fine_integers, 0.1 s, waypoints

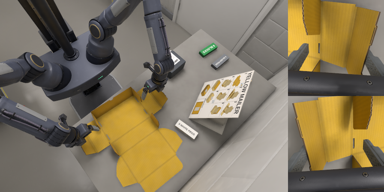R 440 -158 85, 0 25 -97, 1 97 25, 100. L 442 228 86, 0 -26 -97, 1 97 -26, 101. Base. Camera 730 -33 964, -31 23 -92, 59 80 0
43972,-15818,8512,174,31132,4021,10005,44234,22846,8628,-117,-31144,4062,10069,0,0,0

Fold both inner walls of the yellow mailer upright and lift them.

43967,-13008,8916,98,31036,4801,9976,44206,20088,8916,-117,-31018,4841,10042,43,2,-11
